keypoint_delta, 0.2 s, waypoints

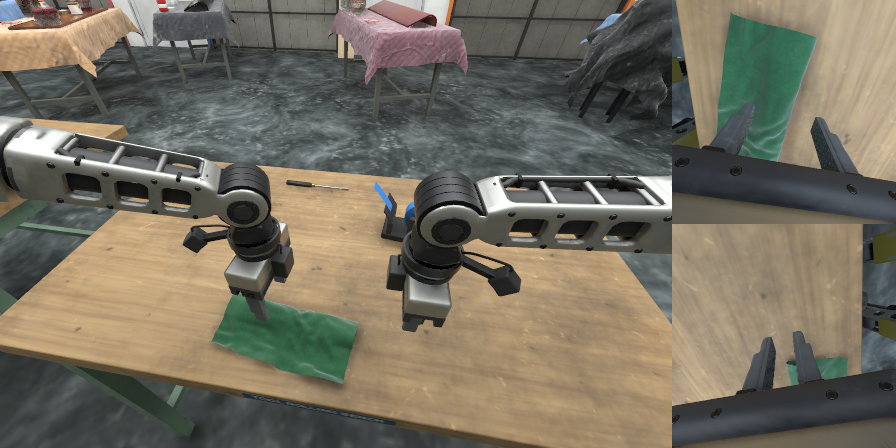R 112 393 223, 0 100 0, -17 0 -99, 21. L -109 413 272, 0 100 0, 24 0 97, 66. Base. Camera 1325, 0 68 73, 100 0 0

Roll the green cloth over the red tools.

R500500500 L499513494502500499498500501 B500500500
